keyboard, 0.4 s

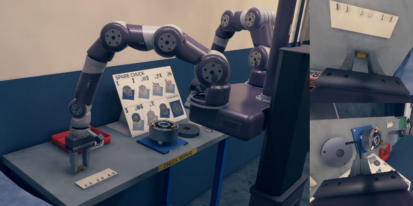R 193 472 1481, -47 71 -52, -48 -71 -53, 5. L -226 592 1058, 0 100 0, -67 0 -75, 40. Base. Camera 616, 2 30 95, 100 -7 0

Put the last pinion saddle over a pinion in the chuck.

R> x5 L> f2 x5
